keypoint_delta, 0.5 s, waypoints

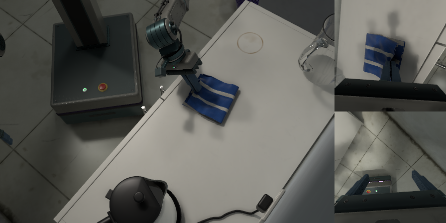R -702 1140 430, 0 100 0, -99 0 -11, 110. L -4 1012 545, 43 82 -37, -78 55 32, 2. Camera 1839, -8 91 42, 100 9 0

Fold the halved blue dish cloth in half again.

R500500500500499500500500500 L500501501483512506514490493
